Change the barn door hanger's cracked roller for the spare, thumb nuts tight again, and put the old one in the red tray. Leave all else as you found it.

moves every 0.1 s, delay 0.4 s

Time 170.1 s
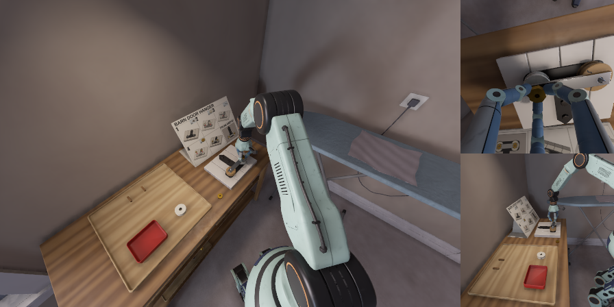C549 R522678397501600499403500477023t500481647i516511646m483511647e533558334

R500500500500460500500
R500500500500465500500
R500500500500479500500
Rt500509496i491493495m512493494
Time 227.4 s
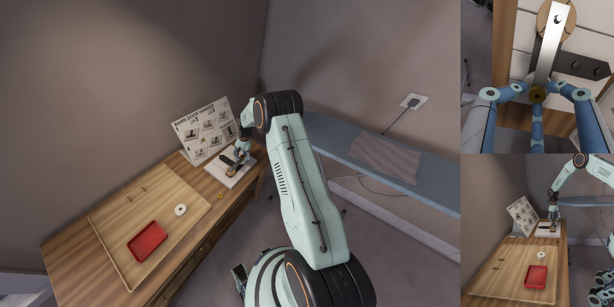C549 R522677397501600499450501586036t500474646i522513647m478513646e532557333

R500500500500530500500
R499500501501531500500
R500500501501524500500
R500500500500512500500
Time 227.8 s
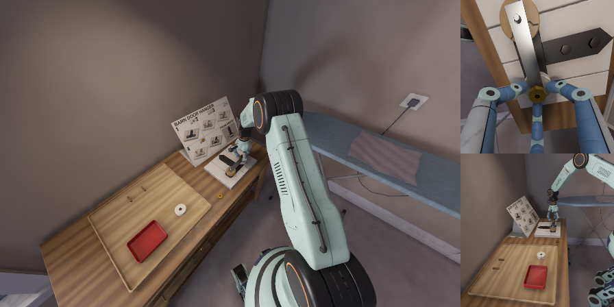C549 R522677397501600499494501600036t500474646i522513647m478513646e532557333

hold
hold
hold
hold
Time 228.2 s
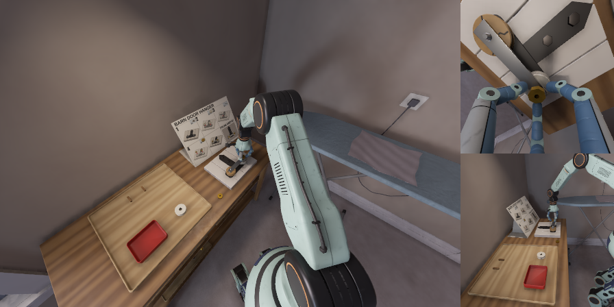C549 R522677397501600499532500595036t500474646i522513647m478513646e532558333

R500500499
hold
R500500500
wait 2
Rt500504500i496498500m504498500
hold
Rt500504500i496498500m504498500
Rt500504500i496497500m504498500
Rt500504500i498499500m504497500
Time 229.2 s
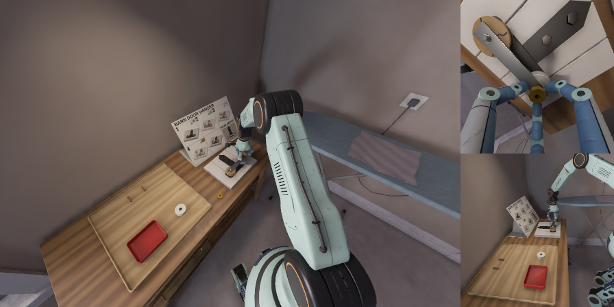C549 R522677397501600499533501594036t500474646i522513647m478513646e532558333

Rt500504501i500500499m499500500
Rt500501499i496498498m503498498
Rt500505497i490495496m508495496
Rt500509495i485491493m514492493
